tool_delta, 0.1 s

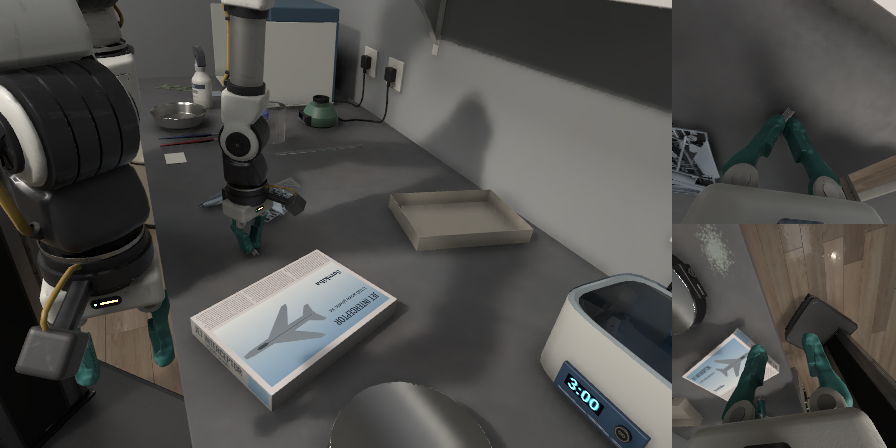R -150 290 247, 0 100 0, -92 0 -40, 39. L -117 439 629, 1 100 0, -57 1 -82, 0. Camera 1215, 4 53 85, 100 -7 0

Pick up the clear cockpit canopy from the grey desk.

R500500500500500500500 L494516505499499487500
